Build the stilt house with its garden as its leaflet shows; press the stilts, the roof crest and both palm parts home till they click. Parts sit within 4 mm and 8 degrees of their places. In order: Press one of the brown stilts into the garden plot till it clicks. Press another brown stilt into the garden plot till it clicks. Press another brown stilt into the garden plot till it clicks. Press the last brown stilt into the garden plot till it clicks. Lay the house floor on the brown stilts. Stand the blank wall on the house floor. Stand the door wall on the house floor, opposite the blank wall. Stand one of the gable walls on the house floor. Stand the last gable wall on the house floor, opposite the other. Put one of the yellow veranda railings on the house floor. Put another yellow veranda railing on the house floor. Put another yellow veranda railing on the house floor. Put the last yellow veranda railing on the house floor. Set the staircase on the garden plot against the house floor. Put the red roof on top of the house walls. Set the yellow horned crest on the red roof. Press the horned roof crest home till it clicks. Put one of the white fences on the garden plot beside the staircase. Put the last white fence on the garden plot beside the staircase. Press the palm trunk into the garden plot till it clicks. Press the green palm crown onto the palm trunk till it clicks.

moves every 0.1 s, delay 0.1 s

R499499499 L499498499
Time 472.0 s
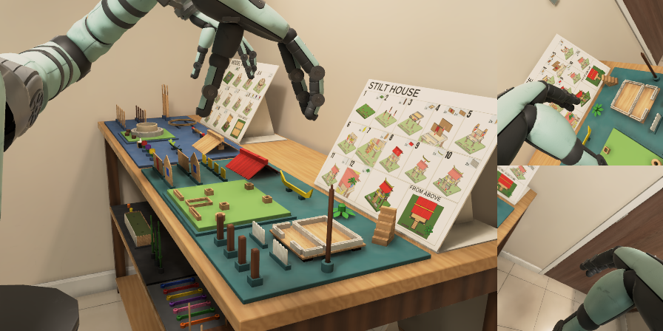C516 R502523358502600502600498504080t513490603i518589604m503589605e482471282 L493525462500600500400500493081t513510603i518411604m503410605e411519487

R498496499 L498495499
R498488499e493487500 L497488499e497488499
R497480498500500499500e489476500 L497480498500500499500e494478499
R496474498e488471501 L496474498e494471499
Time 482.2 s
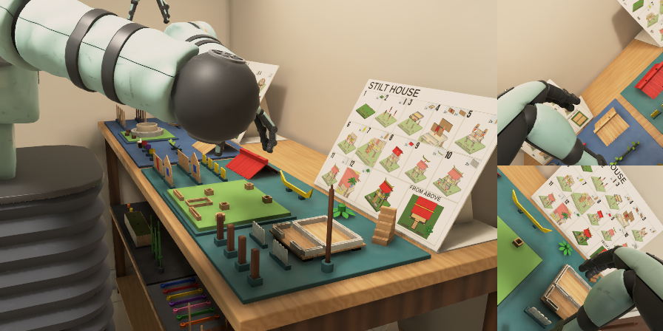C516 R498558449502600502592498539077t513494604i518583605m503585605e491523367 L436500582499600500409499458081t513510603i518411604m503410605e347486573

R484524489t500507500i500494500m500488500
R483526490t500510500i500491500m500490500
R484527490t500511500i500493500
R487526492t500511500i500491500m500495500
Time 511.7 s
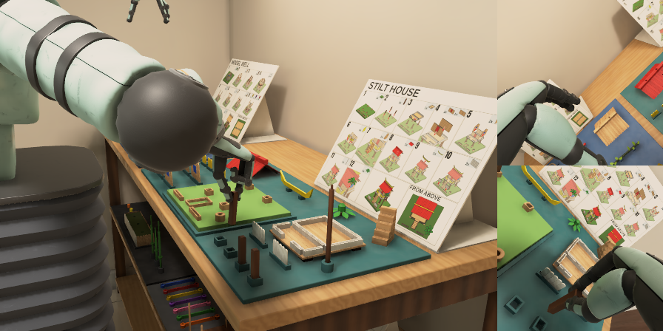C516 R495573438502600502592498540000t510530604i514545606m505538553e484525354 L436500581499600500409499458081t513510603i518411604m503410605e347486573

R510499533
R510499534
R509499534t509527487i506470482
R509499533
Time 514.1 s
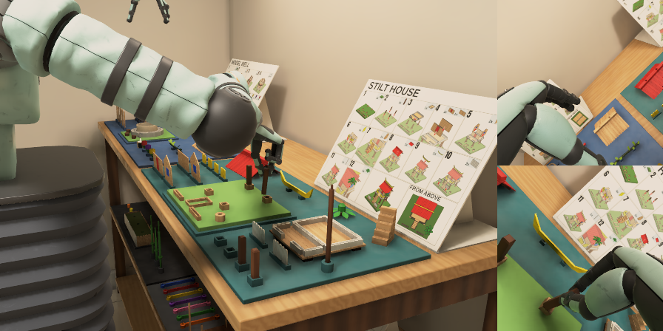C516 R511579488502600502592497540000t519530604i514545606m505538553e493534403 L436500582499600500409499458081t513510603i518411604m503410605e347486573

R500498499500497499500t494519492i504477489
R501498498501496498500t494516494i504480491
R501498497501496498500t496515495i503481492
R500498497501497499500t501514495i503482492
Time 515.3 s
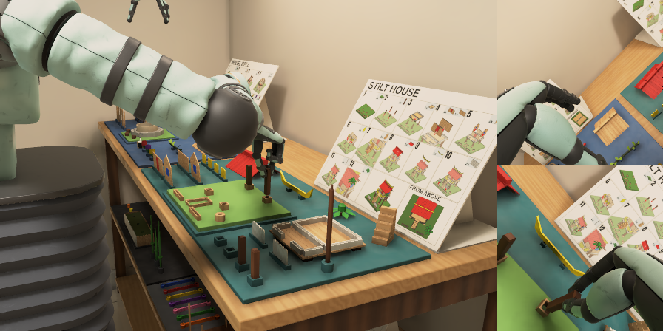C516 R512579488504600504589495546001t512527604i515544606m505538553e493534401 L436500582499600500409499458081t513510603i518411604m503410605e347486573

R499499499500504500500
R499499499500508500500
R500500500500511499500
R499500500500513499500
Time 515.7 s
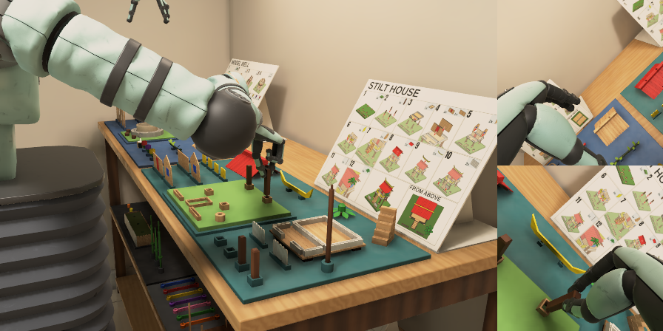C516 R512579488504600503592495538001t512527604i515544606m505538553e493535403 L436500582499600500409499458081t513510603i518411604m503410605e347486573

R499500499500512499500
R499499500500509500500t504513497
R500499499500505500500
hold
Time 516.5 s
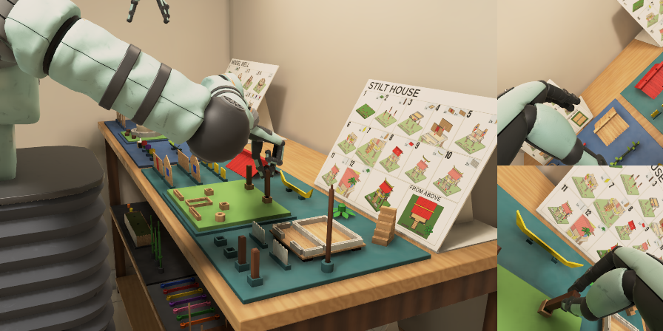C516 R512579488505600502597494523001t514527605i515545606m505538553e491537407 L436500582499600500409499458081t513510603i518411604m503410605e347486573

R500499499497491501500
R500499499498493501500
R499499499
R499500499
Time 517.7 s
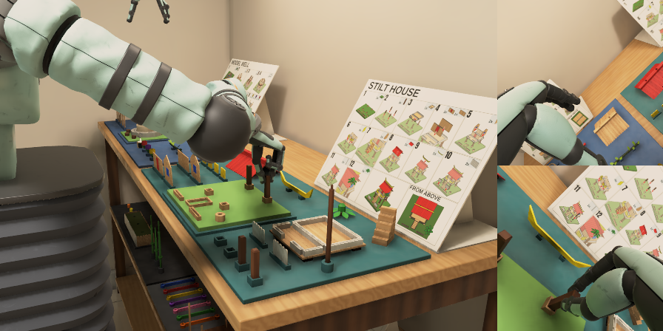C516 R512583488504600500595497532001t514527605i515545606m505538553e491537406 L436500582499600500409499458081t513510603i518411604m503410605e347486573

R500501499e501497501
hold
hold
hold
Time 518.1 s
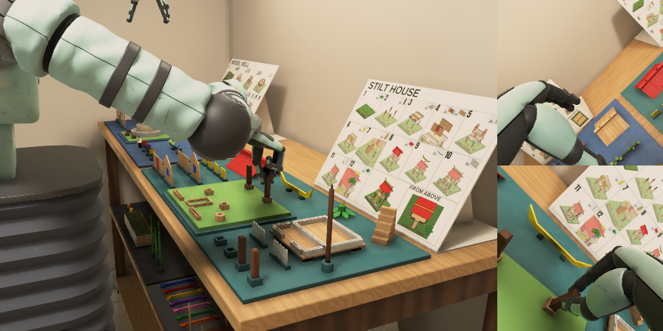C516 R512583488504600500595496532001t514528605i514545606m505538553e491536406 L436500582500600500409500458081t513510603i518411604m503410605e347486573

R499499498t503518493i502483493
R499499497t504521491i503481491
R499500497i502480491
R499501498i502479490
R499502499t503519492
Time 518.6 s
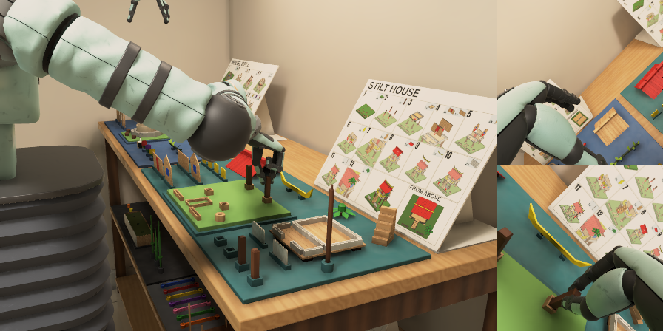C516 R512583488504600500595496532000t514529604i515546606m505538553e491537406 L436500582499600500409499458081t513510603i518411604m503410605e347486573

R500502499
R500502498i504480491
R500503498
hold
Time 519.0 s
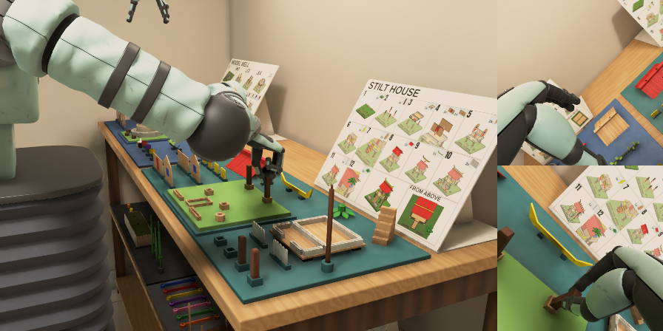C516 R512584488504600501595496532000t514529604i514545606m505538553e491537406 L436500582500600500409500458081t513510603i518411604m503410605e347486573

hold
hold
R499501499
R499500498
R500499498
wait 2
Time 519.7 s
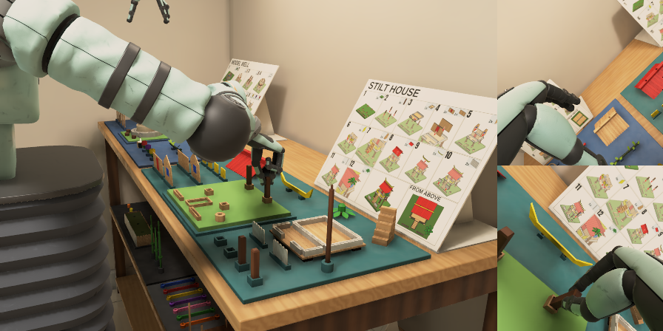C516 R512583488504600500595497532000t514529604i514545606m505538553e491537406 L436500582499600500409499458081t513510603i518411604m503410605e347486573

R499499498t503517494i503483493
Rt502513496i502487495
Rt502510497i502489496
Rt502508497i502491497
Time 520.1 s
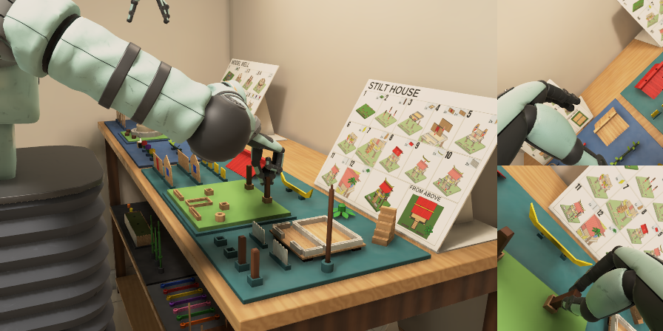C516 R512583488504600500595496532001t514528604i514546606m505538553e491537406 L436500582499600500409499458081t513510603i518411604m503410605e347486573

Rt501507498i501493498
Rt500506499m500500501
R500498499t500505499i500494498m500500502
R500497499t500504499m500499503
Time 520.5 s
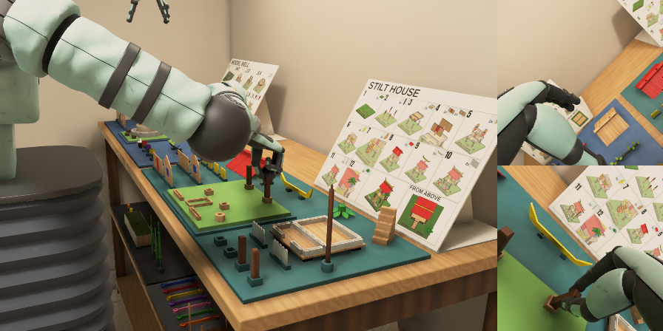C516 R512583488504600500595497532001t514527605i514546606m505537554e491537406 L436500582499600500409499458081t513510603i518411604m503410605e347486573

R500496499i501495499m500499503
R500495499m500500503
Rm500500502
Rt500504499m500500502
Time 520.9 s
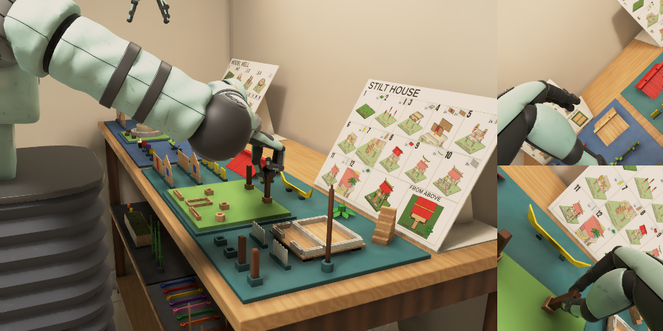C516 R512582488504600500595497532001t513527605i514546606m505537558e491536406 L436500582499600500409499458081t513510603i518411604m503410605e347486573

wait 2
Rt501509498i501491497
Rt501515495i502485494m500500499
Rt502521492i504479491m500500498
Ri504480491m500500497
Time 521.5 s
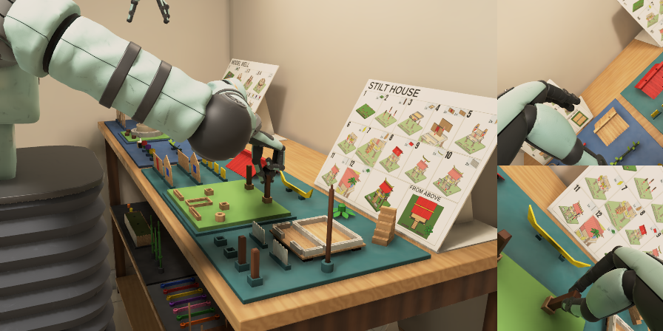C516 R512582488504600500595497532000t513528605i514545606m505537558e491536406 L436500582499600500409499458081t513510603i518411604m503410605e347486573

R499497499
R499495499m500500498
R499494498m500500498
R499494498
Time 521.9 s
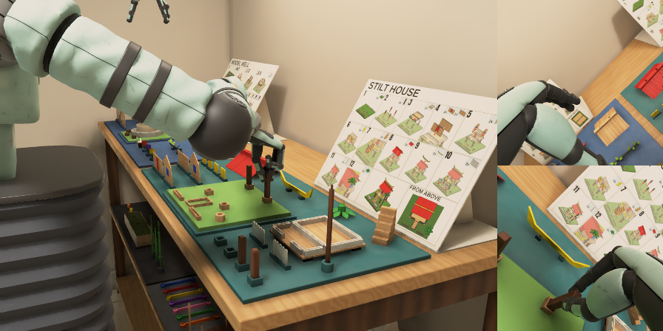C516 R512581488504600500595496532000t513528604i514545606m505537555e491536406 L436500582499600500409499458081t513510603i518411604m503410605e347486573

R499494499
R500495499m500501498
R500496499
hold
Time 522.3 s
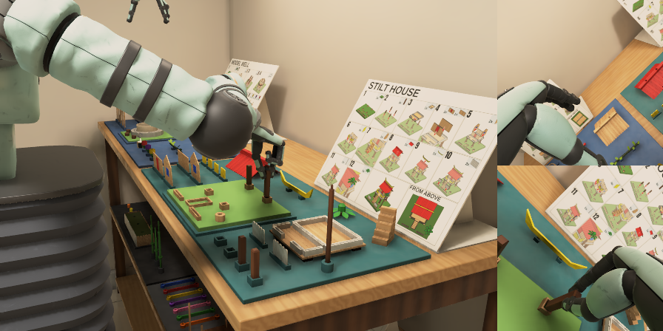C516 R512580488504600500595497532000t513528604i514545606m505537553e492536406 L436500582499600500409499458081t513510603i518411604m503410605e347486573

hold
hold
R499499499500498499500
R498499499500497497500
R499499499500498498500
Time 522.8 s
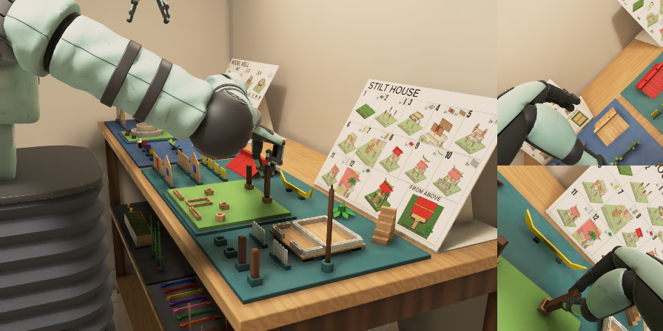C516 R512579488504600500594496533000t513528604i514545606m505538552e492536406 L436500582499600500409499458081t513510603i518411604m503410605e347486573

R500500499
R500501498
R499502498
R499502499
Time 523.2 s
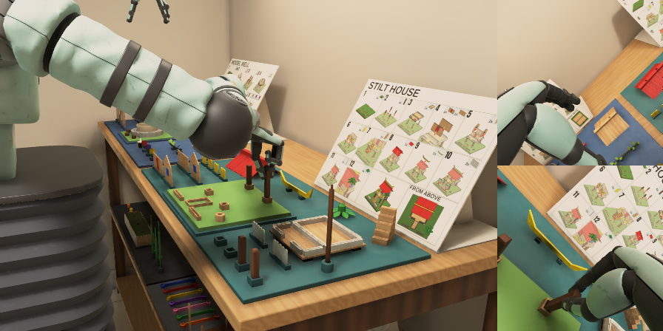C516 R512580488506600500594494535000t513528604i514545606m505538552e492536406 L436500582499600500409499458081t513510603i518411604m503410605e347486573

R499503499
R500503499
R500503499
R499503498
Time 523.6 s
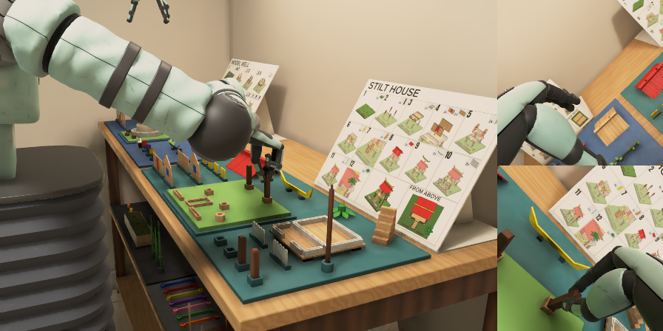C516 R512582488506600500594495535000t513528604i514545606m505538552e491537406 L436500582499600500409499458081t513510603i518411604m503410605e347486573

R499503498
R500503499
R500503499
R500504498
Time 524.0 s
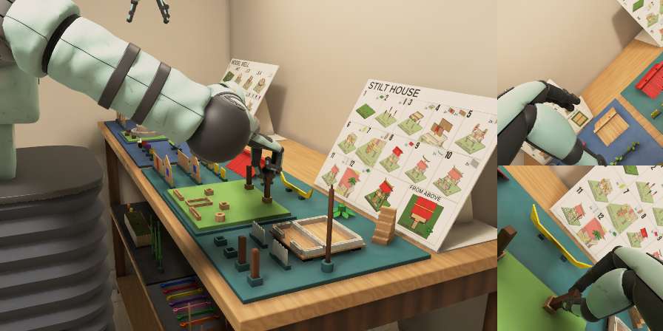C516 R512583488506600500594494535000t513528604i514545606m505538552e491537406 L436500582500600500409500458081t513510603i518411604m503410605e347486573

R499505498
R499505498
hold
R500504498
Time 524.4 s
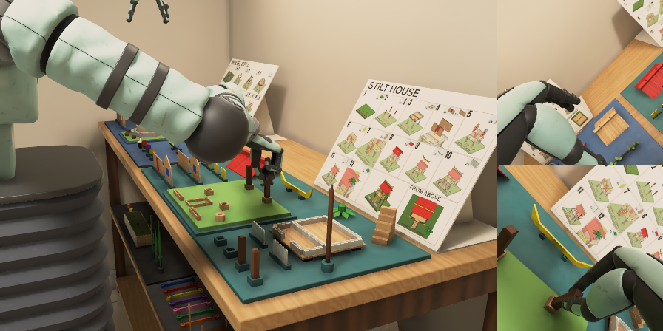C516 R512584488506600501594494535000t513529604i514545606m505538552e491537406 L436500582500600500409500458081t513510603i518411604m503410605e347485573

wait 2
R500502498
R500500498
R500500498
R500499498
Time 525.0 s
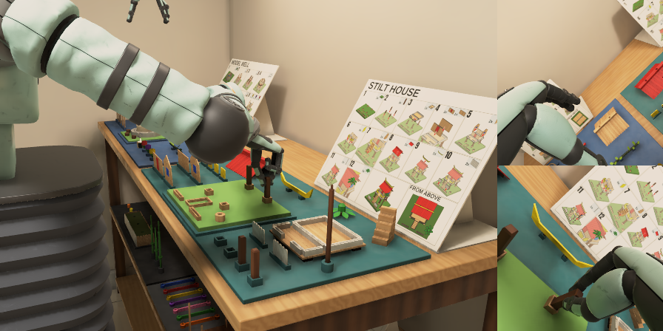C516 R512584488506600500594494535000t513529604i514545606m505538552e491537405 L436500582499600500409499458081t513510603i518411604m503410605e347486573

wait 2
Rt503517494i503483493
Rt503513496i502486495
Rt503510497i502489496
Rt502508498i502491497
Rt501507498i501493498m500500501
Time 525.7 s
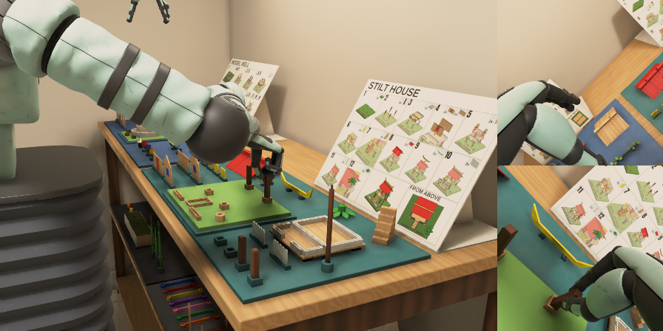C516 R512584488506600500594494535001t514528605i514545606m505538552e491537405 L436500582499600500409500458081t513510603i518411604m503410605e347486573

R499499499t501507498i501495498m500500502
R499498499t500506498m500499503
R499497498t500505499i500496499m500499503
R499496498m500500503
R499495499m500500502
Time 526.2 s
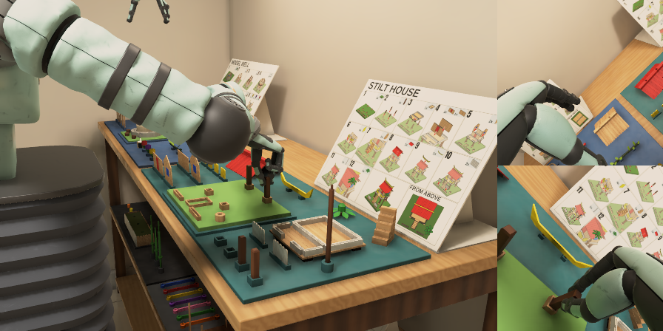C516 R512584488506600500594495535001t513527605i514545606m505537555e491537405 L436500582499600500409499458081t513510603i518411604m503410605e347486573

Rt500505499m500500502
hold
Rt500504499
Rm500500501
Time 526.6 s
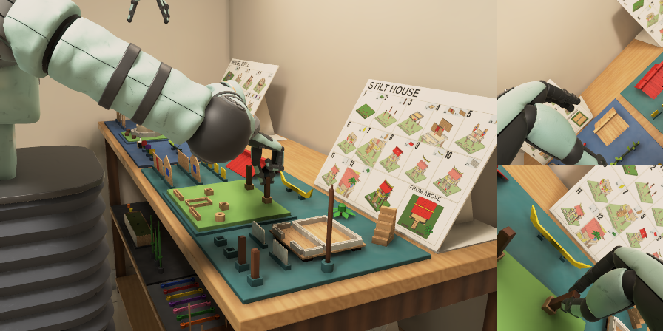C516 R512583488506600500594494535002t513526605i514546606m505537559e491537405 L436500582499600500409499458081t513510603i518411604m503410605e347486573

Rt500503499i500497499
Rt500501500i500499500
Rt500499500i500501500m500500499
Rt500499500i500502500
Rt500498500i499502500
Rt500498500i499503500
Rt500495500i499509500m500500501
Rt500491499i499519498m500500503
Rt500493499i499515497m500500503
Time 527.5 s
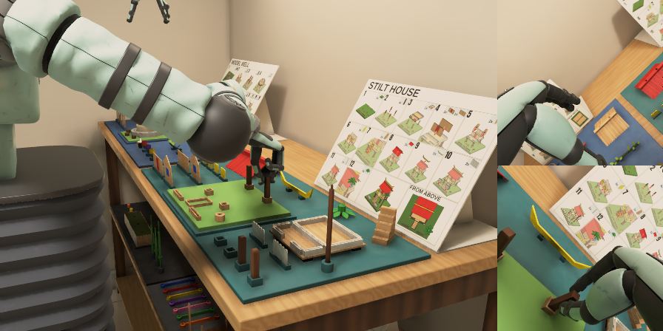C516 R512583488506600500594494535012t513520605i513553606m505537559e491537406 L436500582499600500409499458081t513510603i518411604m503410605e347486573

Rt500497500i500508499
Rt500501500i500500501m500500502
Rt500502500i500498501
R499497499
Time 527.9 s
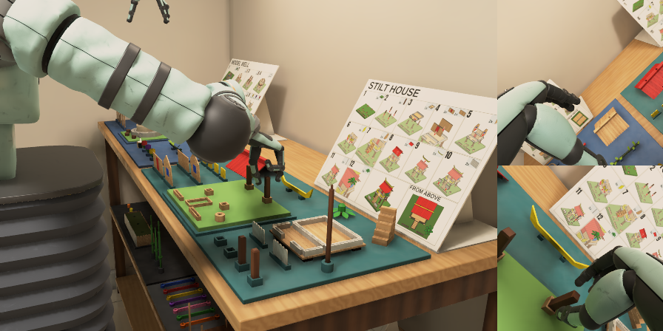C516 R512583488506600500594494535018t513517605i513561605m505537561e491537406 L436500582499600500409499458081t513510603i518411604m503410605e347486573

R499493498t500501500
R500488498
R500483498e506491500
R499481496
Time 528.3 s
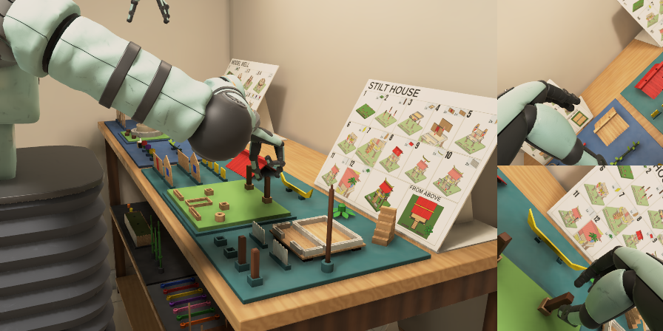C516 R512579488506600500594494535017t513519605i513560605m505537562e491536405 L436500582499600500409499458081t513510603i518411604m503410605e347486573

R498484491
R497489486
R495494478
R494497472500499500500t500501500i500498500
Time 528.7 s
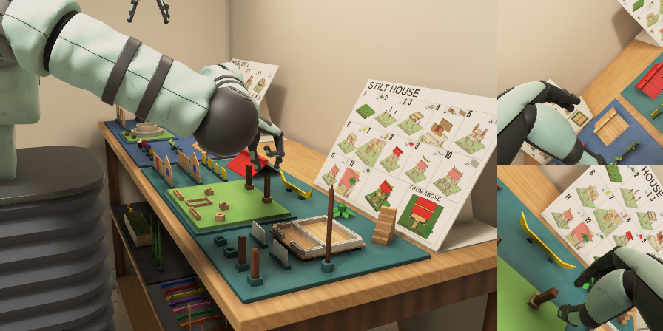C516 R511574484506600501594494535017t513519605i513560605m505537562e493534402 L436500582499600500409499458081t513510603i518411604m503410605e347486573

R493499467i500499500
R493499463
R492499460500500501500
R492499460500499501500
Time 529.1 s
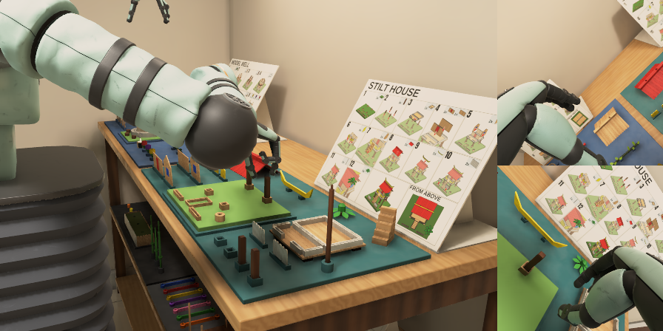C516 R507573467506600501593494536015t513520605i513559605m505537562e492534384 L436500582500600500409499458081t513510603i518411604m503410605e347486573

R493499460500499501500
R493499461500499502500e493488461
R492499460
R492499460500499501500
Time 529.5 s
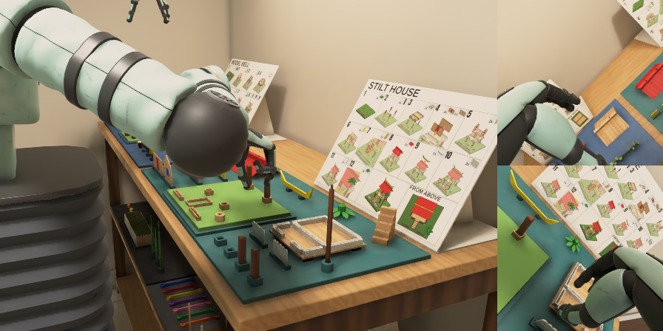C516 R505573452504600502593495537015t513520605i513559605m505537562e490531371 L436500582500600500409500458081t513510603i518411604m503410605e347486573

R493500461500499501500
R493500462500499501500
R493499465500499501500
R493499467500499501500i500499500
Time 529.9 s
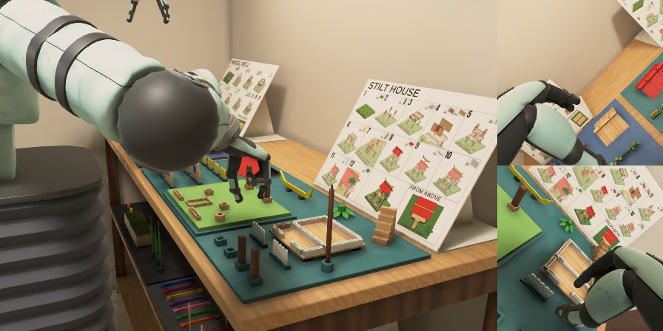C516 R501573435503600503592496539015t513520605i513559605m505537562e483524353 L436500581500600500409499458081t513510603i518411604m503410605e347486573

R494500471500499501500
R495501475500499501500
R496506480
R497511485
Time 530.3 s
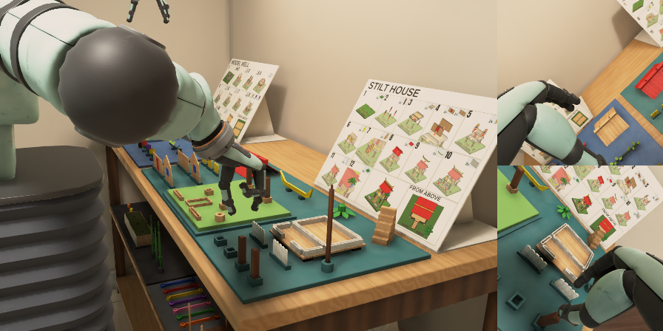C516 R499574423502600503592497540015t513520605i513559605m505537562e476515341 L436500581500600500409500458081t513510603i518411604m503410605e347486573

R498516491
R499518496
R500517498
R499514499
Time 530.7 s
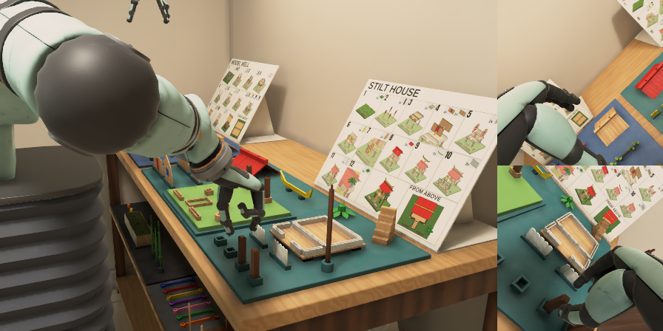C516 R498583420502600503592497540015t513520605i513559605m505537562e472518339 L436500581499600500409499458081t513510603i518411604m503410605e347486573

R499510499500500500500
R499506499
R499502499
hold
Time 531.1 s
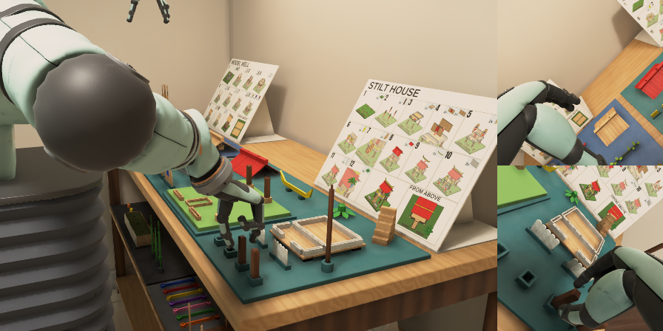C516 R498586420502600503592497540015t513520605i513559605m505537562e471520339 L436500581499600500409499458081t513510603i518411604m503410605e347486573

hold
Rt500503499i500497499
R499499499t500509498i501491498m500500499
Rt500501500i500499500m500500501
Rt500504500i500497500m500500499
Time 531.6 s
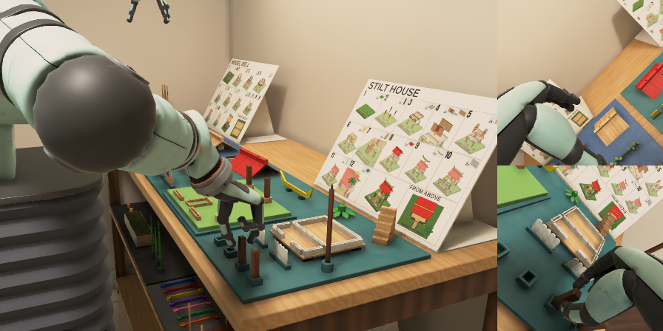C516 R498587420502600503592497540007t513525603i513553604m505536562e471520339 L436500582499600500409499458081t513510603i518411604m503410605e347486573

R499498499t499498501i499502501m500500501
Rt500503499i500496499m499500500
Rt500509498i501491498m500500498
Rt500503500i500497500m500500501
Rt500501501i500499501m500500501
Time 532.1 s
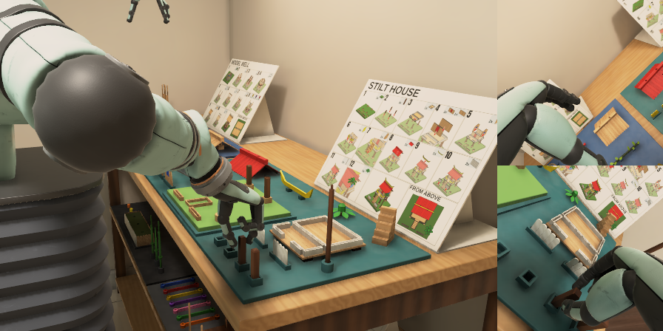C516 R498587420502600503592497540001t513529603i513549604m505536561e471520339 L436500582499600500409499458081t513510603i518411604m503410605e347486573

Rt500499500i500499500
Rt501509497i502490497m500500498
Rt502517494i503484493m500500497
Ri503485494
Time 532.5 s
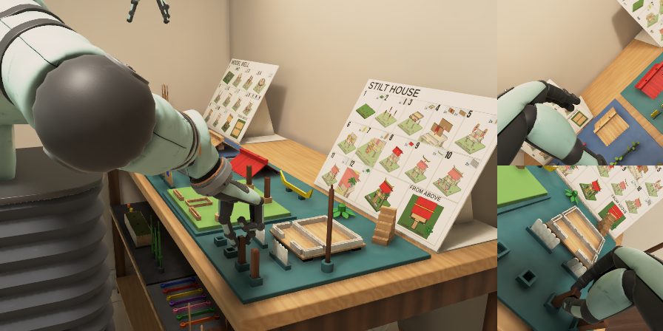C516 R498587420502600503592497540001t513529603i514548604m505536562e471520339 L436500582499600500409499458081t513510603i518411604m503410605e347486573

Rm500500497
hold
Rm500500497
hold
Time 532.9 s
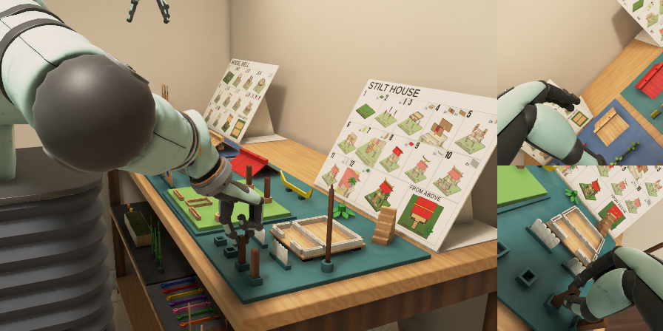C516 R498586420502600503592497540000t514531603i517548605m505536558e471520339 L436500581499600500409499458081t513510603i518411604m503410605e347486573

hold
R498494500i499485493m500500498
R498488500
R499482499e504484499
R499479500t502515494i503486494m500501498
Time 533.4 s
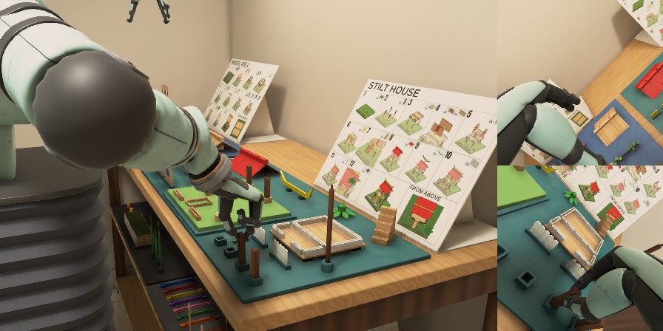C516 R498584420502600503592497540000t513531603i513548604m505536555e472519339 L436500581499600500409499458081t513510603i518411604m503410605e347486573

R499479503
R498482507
R497487512
R495492518
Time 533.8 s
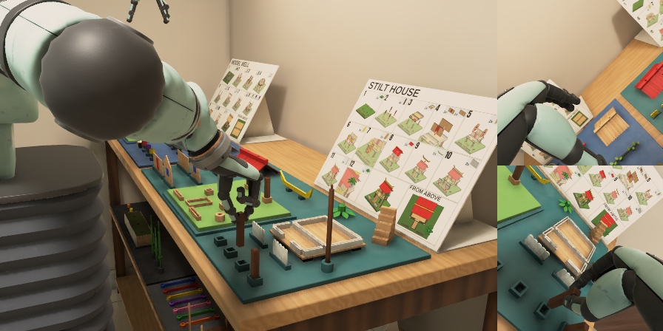C516 R498575422502600503592497540000t513531603i516548605m505537553e475514341 L436500581499600500409499458081t513510603i518411604m503410605e347485573

R493496525
R491498530
R491498533
R490498535
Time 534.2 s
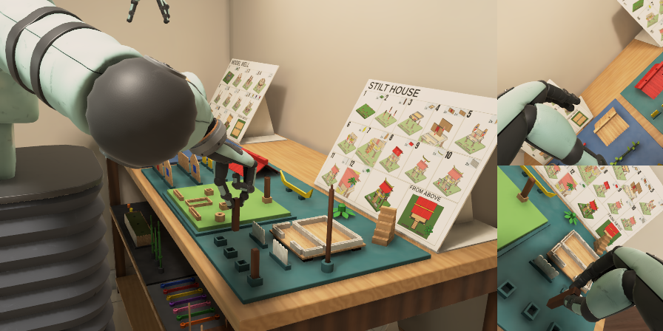C516 R495574434502600503592497540000t513531603i516548605m505537553e481526352 L436500581499600500409499458081t513510603i518411604m503410605e347485573

R489498536
R489499535e514520541
R490498535
R490498536
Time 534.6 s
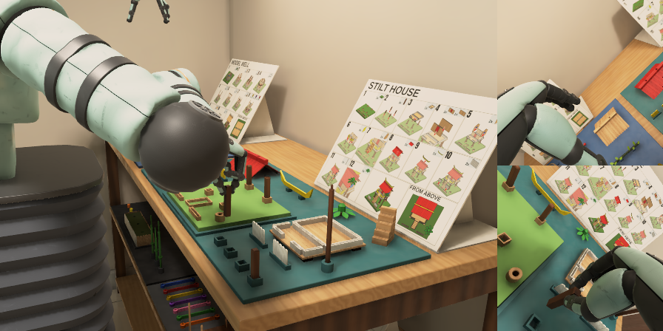C516 R491574448502600502592497540000t513531603i516548605m505537553e486533366 L436500582499600500409499458081t513510603i518411604m503410605e347486573

R490499536
R490499535t504514494i501485493
R490498534
R490498534
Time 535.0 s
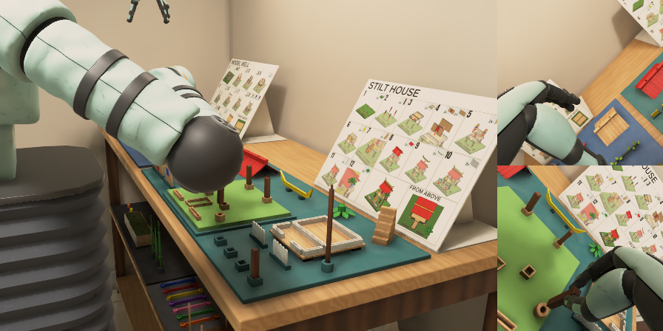C516 R487574467502600502592498540000t514531603i516548605m505537553e488541389 L436500582499600500409499458081t513510603i518411604m503410605e347486573

R490498535
R490499535e498501538
R491499533
R491498530
